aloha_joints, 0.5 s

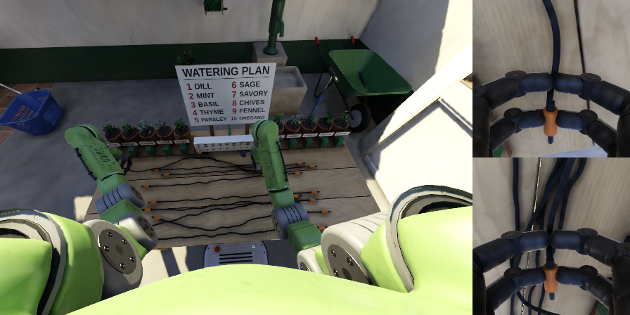R joints -10 -8 43 81 116 151 115, 480 -133 59, 4 -2 -100, 98 20 4, 0, tips 18 -8 131, 18 6 131, -18 11 129, -18 -12 130. L joints 38 25 24 54 132 131 80, 495 526 42, -1 0 -100, -97 23 1, 0, tips 18 8 130, 18 -6 130, -18 -11 129, -18 11 128. Torso joints 706. Base. Camera 102 -2 738, 53 -3 -85, -6 -100 0
[0.666, 0.443, 0.421, 0.944, 2.301, 2.286, 1.404, 0.00, 0.018, 0.008, 0.130, 0.018, -0.006, 0.130, -0.018, -0.011, 0.129, -0.018, 0.011, 0.128, -0.179, -0.136, 0.747, 1.417, 2.018, 2.630, 2.014, 0.00, 0.018, -0.008, 0.131, 0.018, 0.006, 0.131, -0.018, 0.011, 0.129, -0.018, -0.012, 0.130, 0.706, 0.000, 0.000, 0.000]

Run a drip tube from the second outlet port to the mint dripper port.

[0.652, 0.381, 0.510, 0.941, 2.236, 2.338, 1.098, 0.00, 0.018, -0.011, 0.115, 0.018, 0.023, 0.105, -0.018, 0.016, 0.108, -0.018, -0.015, 0.109, -0.322, -0.223, 0.801, 1.474, 2.015, 2.608, 1.854, 0.00, 0.018, 0.012, 0.114, 0.018, -0.023, 0.104, -0.018, -0.017, 0.107, -0.018, 0.016, 0.108, 0.706, 0.000, 0.000, 0.000]
